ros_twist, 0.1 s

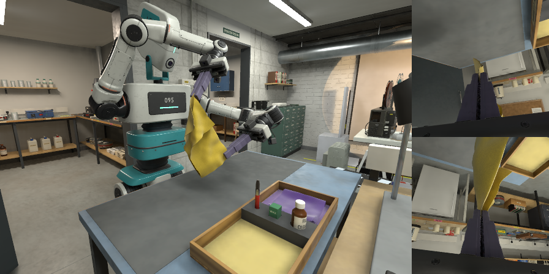R 430 -99 365, 26 -71 -65, 96 28 8, 2. L 469 8 160, -26 -83 -49, 95 -32 4, 2. Base. Camera 892 -532 364, -68 70 -20, 72 70 -1

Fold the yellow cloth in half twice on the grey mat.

right_twist: {linear: {x: -0.030, y: -0.038, z: -0.048}, angular: {x: 0.35, y: -0.05, z: -0.30}}
right_gripper: {position: 0.003}
left_twist: {linear: {x: 0.024, y: 0.017, z: 0.009}, angular: {x: 0.33, y: -0.19, z: -0.12}}
left_gripper: {position: 0.003}
cmd_vel: {linear: {x: 0.000, y: 0.000}, angular: {z: 0.00}}
